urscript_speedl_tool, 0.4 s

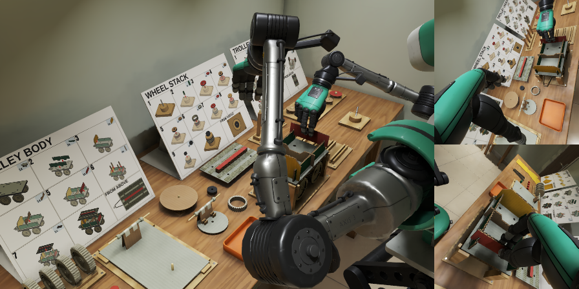R 288 658 1069, -6 100 -5, -61 -8 -79, 0, tips 15 39 125, 24 54 126, 6 54 126, -10 41 59, -21 40 53. L 91 399 732, 0 100 0, 13 0 -99, 96, tips 15 12 123, 21 -106 124, 4 -106 125, -13 -107 122, -28 -104 102. Base. Camera 812, 0 55 83, 100 -1 0

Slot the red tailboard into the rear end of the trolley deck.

speedl(in_tool([0.000, -0.001, 0.010, 0.00, 0.00, 0.00]), a=5) # right
rq_move(255) # right
set_thumb([0.000, 0.000, 0.000]) # right
set_index([0.000, 0.000, 0.000]) # right
set_middle([0.000, 0.000, 0.000]) # right
set_ring([0.000, 0.000, 0.000]) # right
set_little([0.000, 0.000, 0.000]) # right
speedl(in_tool([0.000, 0.000, 0.000, 0.00, 0.00, 0.00]), a=5) # left
rq_move(0) # left
set_thumb([0.000, 0.000, 0.000]) # left
set_index([0.000, 0.000, 0.000]) # left
set_middle([0.000, 0.000, 0.000]) # left
set_ring([0.000, 0.000, 0.000]) # left
set_little([0.000, 0.000, 0.000]) # left
set_base([0.000, 0.000, 0.000])
